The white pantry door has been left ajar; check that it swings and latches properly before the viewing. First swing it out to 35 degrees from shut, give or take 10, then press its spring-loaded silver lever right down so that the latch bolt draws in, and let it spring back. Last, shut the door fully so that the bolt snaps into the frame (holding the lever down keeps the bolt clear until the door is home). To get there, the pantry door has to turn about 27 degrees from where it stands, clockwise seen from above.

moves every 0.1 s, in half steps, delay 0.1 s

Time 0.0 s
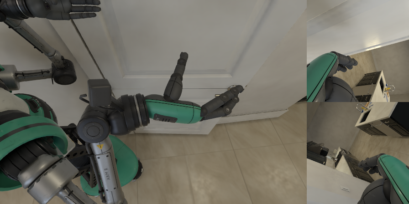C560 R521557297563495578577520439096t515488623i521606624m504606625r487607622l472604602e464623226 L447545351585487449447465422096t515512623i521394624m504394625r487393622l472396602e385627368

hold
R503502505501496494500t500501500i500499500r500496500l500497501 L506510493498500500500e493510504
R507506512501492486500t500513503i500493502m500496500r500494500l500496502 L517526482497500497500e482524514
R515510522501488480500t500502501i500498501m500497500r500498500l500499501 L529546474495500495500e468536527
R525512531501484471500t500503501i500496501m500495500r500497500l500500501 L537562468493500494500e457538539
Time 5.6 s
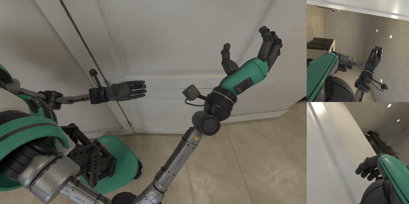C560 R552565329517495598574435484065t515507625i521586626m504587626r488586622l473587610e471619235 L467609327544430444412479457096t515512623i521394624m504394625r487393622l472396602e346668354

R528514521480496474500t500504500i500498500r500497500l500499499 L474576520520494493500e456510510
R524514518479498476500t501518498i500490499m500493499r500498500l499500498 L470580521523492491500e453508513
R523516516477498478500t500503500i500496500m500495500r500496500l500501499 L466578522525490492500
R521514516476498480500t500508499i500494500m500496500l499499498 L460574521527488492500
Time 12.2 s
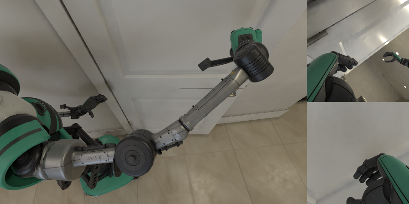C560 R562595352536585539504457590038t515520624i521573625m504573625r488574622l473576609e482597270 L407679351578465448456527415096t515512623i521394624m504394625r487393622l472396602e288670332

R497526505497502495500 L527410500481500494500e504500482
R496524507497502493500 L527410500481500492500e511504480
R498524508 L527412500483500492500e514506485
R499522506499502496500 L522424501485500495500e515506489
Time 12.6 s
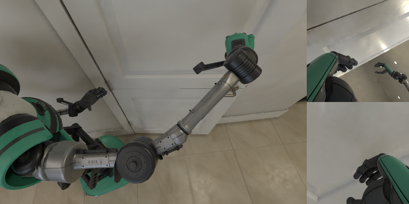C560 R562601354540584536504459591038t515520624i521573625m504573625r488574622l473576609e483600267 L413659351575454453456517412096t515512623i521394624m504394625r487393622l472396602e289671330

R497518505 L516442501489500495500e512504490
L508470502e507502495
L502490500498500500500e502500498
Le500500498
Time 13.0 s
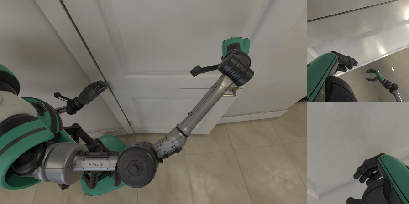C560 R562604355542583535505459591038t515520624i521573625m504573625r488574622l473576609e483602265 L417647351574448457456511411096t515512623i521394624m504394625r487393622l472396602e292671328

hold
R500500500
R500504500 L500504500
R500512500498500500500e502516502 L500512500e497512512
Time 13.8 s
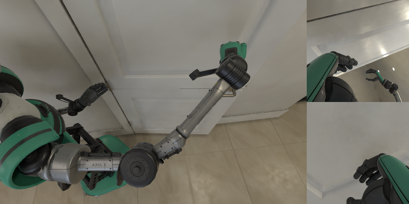C560 R562610355542584534504460592038t515520624i521573625m504573625r488574622l473576609e483607265 L417652351574448457456510411096t515512623i521394624m504394625r487393622l472396602e291676331

R500548500e505552497 L500546500e499542516
R500552500e505554495 L500552500e499542514
R500550500e505552497 L500550500e499540514
R500542500e504546499 L500542500e499538512
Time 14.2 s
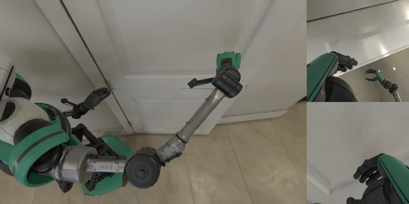C560 R562622355543584534505460592038t515520624i521573625m504573625r488574622l473576609e484618265 L417663351574448457456510411096t515512623i521394624m504394625r487393622l472396602e291684334

R500536500e504542499 L500536500e498536508
R500536500e506542499 L500536500498500500500e498536508
R500538502e506542501 L500536500e498536510
R502538500e506542501 L500536500e498536510
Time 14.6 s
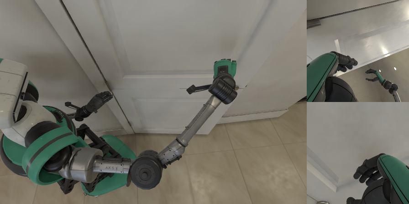C560 R562630355542584534504460592038t515520624i521573625m504573625r488574622l473576609e485628264 L417672352574447458456510411096t515512623i521394624m504394625r487393622l472396602e290693336

R500540500e506544499 L500540500e498536508
R500540500500500502500e506544499 L500540500e498536508
R500538500e506544499 L500538500e498536510
R500536502e506544499 L500538500e498536510
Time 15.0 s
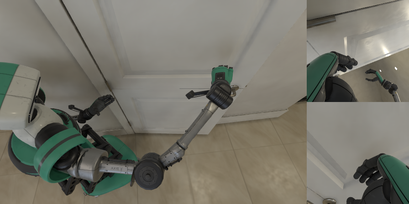C560 R562639355542584534505460592038t515520624i521573625m504573625r488574622l473576609e486638264 L417680351574447458456510411096t515512623i521394624m504394625r487393622l472396602e290701338

R500538502e507546497 L500538500e498536508
R500540500e507546497 L500538500e498536510
R500540500e507546497 L500538500e498536510
R500538500e507546497 L500538500e498536510
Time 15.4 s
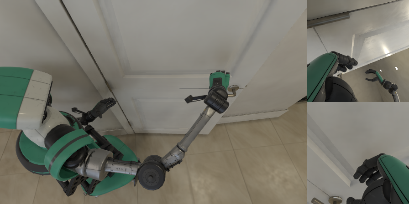C560 R562648355542584534505460592038t515520624i521573625m504573625r488574622l473576609e488648264 L417689352574447458456510411096t515512623i521394624m504394625r487393622l472396602e290709340

R500538500e506546499 L500538500e498536510
R500538500e506546499 L500536500e498536510
R500540500e507546497 L500540500e500536510
R500540500e507546497 L500540500e500536510
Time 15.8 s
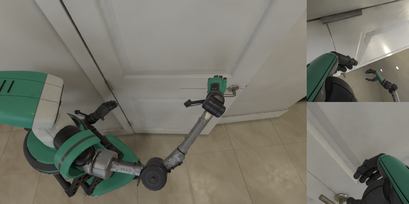C560 R562657355542584534505460592038t515520624i521573625m504573625r488574622l473576609e489658263 L417697352574447458456510411096t515512623i521394624m504394625r487393622l472396602e290717342

R500538500e506546499 L500536500e498536510
R500538500e508546500 L500538500e497536512
R500536500e508546502 L500536500e497536512
R500534500e508546502 L500536500e497536512
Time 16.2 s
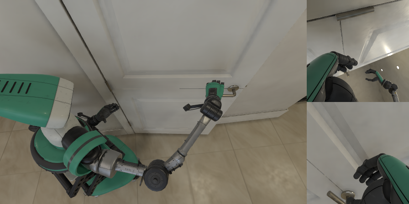C560 R562665355542584534505460592038t515520624i521573625m504573625r488574622l473576609e490668263 L417706352574447458456510411096t515512623i521394624m504394625r487393622l472396602e290725344

R498536502e508546502 L500538500e497536512
R500538500e506548499 L500538500e499536512
R500534498e508546502 L500534500e499536512
R500534500e508546502 L500536500e499536514
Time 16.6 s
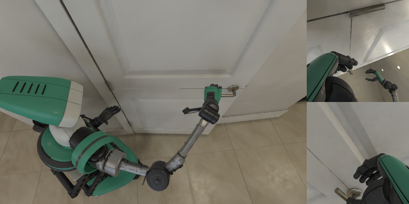C560 R562673355542584534505460592038t515520624i521573625m504573625r488574622l473576609e492678263 L417714352574447458456510411096t515512623i521394624m504394625r487393622l472396602e290733347

R498534500e508546502 L498536500e499536514
R498534500e508548500 L498534500e499538516
R498530498e509552504 L500532500e499540516
R498524500500500498500e510552508 L500526500e499540516
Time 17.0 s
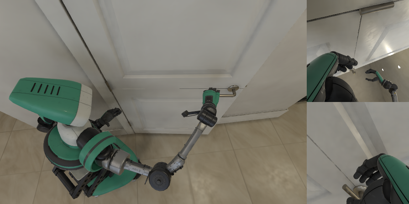C560 R562681355542584534505460592038t515520624i521573625m504573625r488574622l473576609e493689263 L417722352574447458456510411096t515512623i521394624m504394625r487393622l472396602e290741350

R498516498e509540506 L498518500e499530514
Re505522505 L498510500e499516514
R497496497 L498502498502502498500e502504511
R498498498 L498500498e501500504
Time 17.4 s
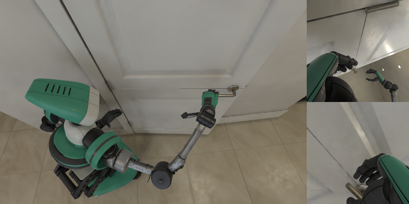C560 R562683355543584535505460591038t515520624i521573625m504573625r488574622l473576609e495697264 L417725352574447458456510411096t515512623i521394624m504394625r487393622l472396602e290747353

R500504500500500500500 L500502500500500500500e502500502
hold
hold
R500502500 E500497
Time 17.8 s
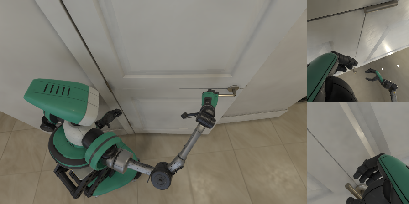C560 R562683355543583535505460591038t515520624i521573625m504573625r488574622l473576609e495697264 L417725351573447457455511411096t515512623i521394624m504394625r487393622l472396602e290747354

E497479
E492448
E486416
E482397
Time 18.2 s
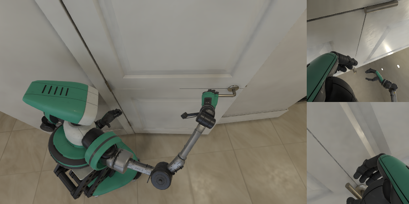C560 R562683355543583535505460591038t515520624i521573625m504573625r488574622l473576609e495697264 L417725351573447457455511411096t515512623i521394624m504394625r487393622l472396602e290747354

E482397
E486417
hold
hold
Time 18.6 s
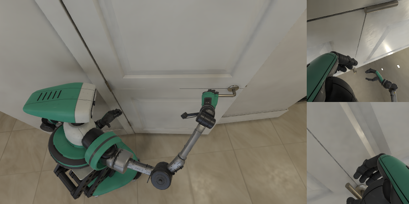C560 R562683355543583535505460591038t515520624i521573625m504573625r488574622l473576609e495697264 L417725351573447457455511411096t515512623i521394624m504394625r487393622l472396602e290747354

hold
hold
hold
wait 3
Re505518513
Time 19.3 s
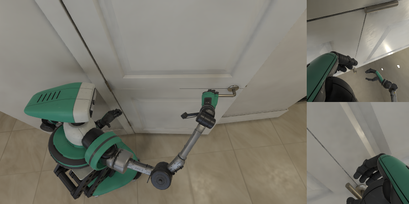C560 R562683355543583535505460591038t515520624i521573625m504573625r488574622l473576609e495697264 L417725351573447457455511411096t515512623i521394624m504394625r487393622l472396602e290747354

Re507532523
R500502502e509532527
Re508532531
Re507536539
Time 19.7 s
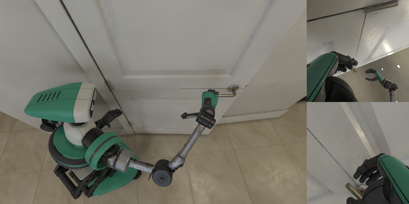C560 R562683355543583535504460591038t515520624i521573625m504573625r488574622l473576609e496702268 L417725351573447457455511411096t515512623i521394624m504394625r487393622l472396602e290747354

R500498500e507536545
Re506534549
Re506534555
Re503530559
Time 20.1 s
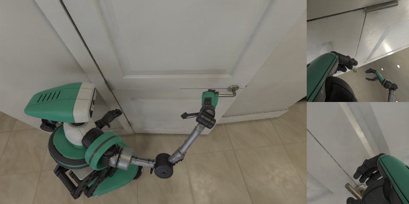C560 R562683355542583535505459591038t515520624i521573625m504573625r488574622l473576609e497710277 L417725351573447457455511411096t515512623i521394624m504394625r487393622l472396602e290747354

Re501520542
hold
hold
hold
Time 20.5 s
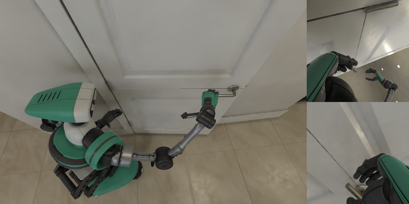C560 R562683355542584535505460591038t515520624i521573625m504573625r488574622l473576609e497714286 L417725352573447457455511411096t515512623i521394624m504394625r487393622l472396602e290747354

hold
R523502523
R547506544502498502500
R556508555502498504500
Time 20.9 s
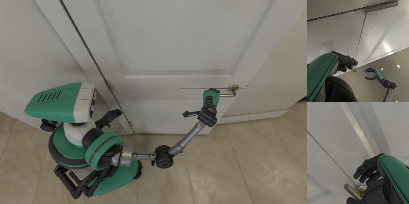C560 R565683358542584535505460591038t515520624i521573625m504573625r488574622l473576609e498713287 L417725351573447457456511411096t515512623i521394624m504394625r487393622l472396602e290747354

R554510553502498504500
R544526539
R533546528
R529558526
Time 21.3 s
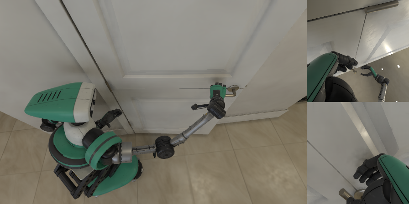C560 R575688369539585536504459591038t515520624i521573625m504573625r488574622l473576609e499705298 L417725352573447457455511411096t515512623i521394624m504394625r487393622l472396602e290747354

R529560526t500502500i500498500m500498500r500498500l500498500
R528560521t501506499i500497500m500499500
R526554517t500502500i500498500m500498500r500498500l500498500
R520546514t500501500m499500500r500495500l500495500
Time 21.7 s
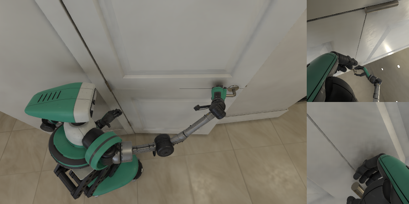C560 R581702374539585536504459591033t515524624i521571625m504572625r488572622l472575609e498708301 L417725352573447457455511411096t515512623i521394624m504394625r487393622l472396602e290747354

R517540512t501512498i500494499m500496499r500494500l500494500
R515532508t500501500i500498500m500498500r500498500l500498500
R511522505t500503500i500496500m500493500r500495500l500495500
R503512492500502500500t499500501i500497501m500496501r500495500l500495500
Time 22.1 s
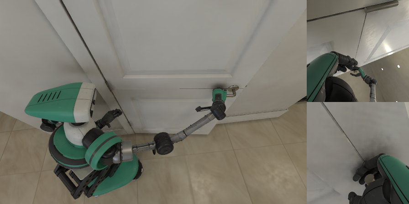C560 R585710376539585536504459591024t516529623i521568625m504569625r488568622l472570609e497708304 L417725351573447457455511411096t515512623i521394624m504394625r487393622l472396602e290747354

R497504477500504500500i500496500m500496500
R493498459502506500500t500503500i500495500m500496500l500497500e496532469
R489498442502508502500t500503499i500497499m500499499l501500500
R483496419504512502500t501515496i500492498m500496499r500497500l501498500
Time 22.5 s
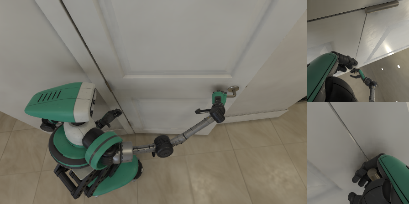C560 R584711372540585535507459591018t515530624i521563625m504563625r488562622l471570609e497712301 L417725352573447457456510411096t515512623i521394624m504394625r487393622l472396602e290747354

R477498403506516503500t503526490i499486495m500494497r500496500
R474498396506516503500t504530486i499483494m500491497
R471498402506516503500t503518491i499489496m500494498e473544420
R467498407506516503500t501508497i500492497m500497500l501498500e468542428
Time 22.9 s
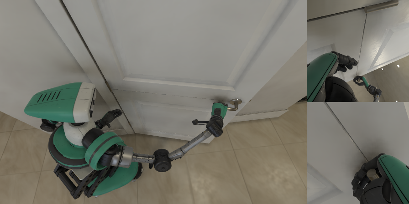C560 R580711350543584533518457588000t516549618i521556623m504556622r488559622l472568609e495721284 L417725351573447457455511411096t515512623i521394624m504394625r487393622l472396602e290747354

R464500409506514503500t499482506i500505502m500506503r500503500l500496500e466538434
R462498409506514503500t499482506i501506502m500506503l500497500e463534441
R460498409504514504500e461536453 L498500498
R456498410504514504500
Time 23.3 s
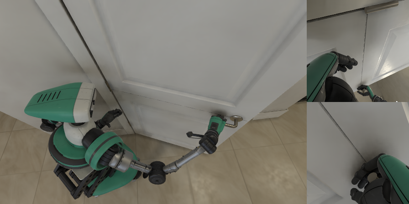C560 R574711330545583532528453584011t515535623i521561625m504560625r488561622l472564609e488730269 L417725352573447457455511411096t515512623i521394624m504394625r487393622l472396602e290747354

R454500414504516502500 L500500500
R455500420504514502500t500500501i499499500
R458500429504512502500
R463500441502510502500t500501500
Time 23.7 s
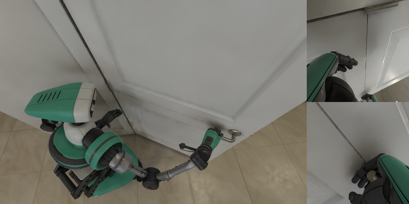C560 R565711312547583530537450578015t515531624i521562625m504561625r488561622l472565609e479739263 L417725351573447457455511411096t515512623i521394624m504394625r487393622l472396602e290747354

R469500452502508502500l501499500
R480498467502506502500l500499500
R486502480500504502500
R501514494496502498500
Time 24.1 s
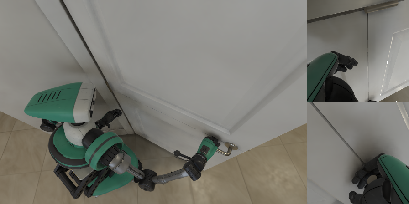C560 R559710301549582529542449575012t515532624i521561625m504558624r488561622l472564609e473744261 L417725351573447457455511411096t515512623i521394624m504394625r487393622l472396602e290747354

R514526504493500493500m500504501
R520534502486500482500m500504501
R519534496481500474500m500504501
R517532490479500471500m500501500
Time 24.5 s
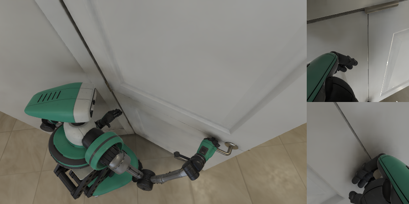C560 R562715302557579523537450578014t515532624i521561625m504562625r488561622l472564609e470747261 L417725352573447457456510411096t515512623i521394624m504394625r487393622l472396602e290747354

R520532486479500469500
R524532485480500467500m500499500
R526532485482500468500m500499500
R528530483482500468500
